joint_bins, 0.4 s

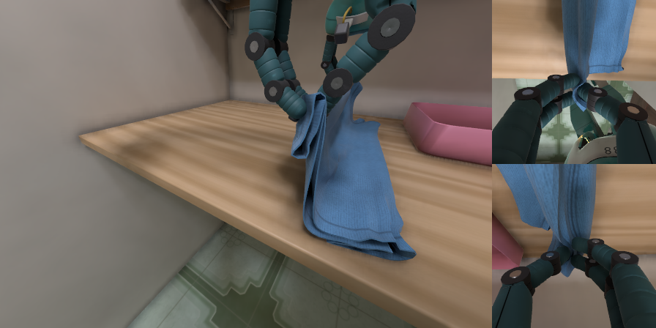R joints 104 64 -68 103 63 -97 6, 605 -247 929, 41 -32 -86, 59 81 -2, 0, tips 0 -13 146, 12 5 146, -12 3 147. L joints 117 32 -68 114 -82 91 -17, 331 -61 924, -3 -4 -100, -59 -81 5, 0, tips 0 12 145, 12 -2 147, -12 -2 145. Torso joints 396. Base. Head -3 30. Camera 188 -5 947, 86 -4 -50, -5 -100 0

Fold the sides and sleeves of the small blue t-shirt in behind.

128 111 125 103 131 128 119 0 128 128 128 128 128 128 128 128 128 116 139 125 132 121 122 118 0 128 128 128 128 128 128 128 128 128 128 128 128 128 128 128
